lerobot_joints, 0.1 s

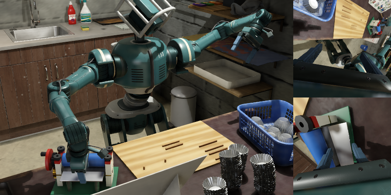R joints 92 50 -95 50 -78 104 -62, 508 -441 102, -28 14 -95, 85 -42 -31, 56. L joints 54 112 -29 100 148 -104 12, 264 420 346, 10 -61 -79, -2 -79 61, 110. Torso joints 380. Base. Camera 1507 -677 851, -82 39 -42, 43 90 0
{"right_j1.pos": 91.6, "right_j2.pos": 49.7, "right_j3.pos": -94.9, "right_j4.pos": 50.2, "right_j5.pos": -78.2, "right_j6.pos": 103.9, "right_j7.pos": -62.3, "right_grip.pos": 51, "left_j1.pos": 54.3, "left_j2.pos": 112.3, "left_j3.pos": -29.2, "left_j4.pos": 99.6, "left_j5.pos": 147.8, "left_j6.pos": -104.0, "left_j7.pos": 12.2, "left_grip.pos": 100, "t1.pos": 380.2, "forward.pos": 0.0, "left.pos": 0.0, "turn_left.pos": 0.0}

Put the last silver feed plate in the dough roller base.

{"right_j1.pos": 95.6, "right_j2.pos": 49.0, "right_j3.pos": -94.3, "right_j4.pos": 49.0, "right_j5.pos": -79.5, "right_j6.pos": 107.2, "right_j7.pos": -62.3, "right_grip.pos": 51, "left_j1.pos": 54.4, "left_j2.pos": 112.4, "left_j3.pos": -29.3, "left_j4.pos": 99.7, "left_j5.pos": 147.9, "left_j6.pos": -104.0, "left_j7.pos": 12.1, "left_grip.pos": 100, "t1.pos": 380.2, "forward.pos": 0.0, "left.pos": 0.0, "turn_left.pos": 0.0}
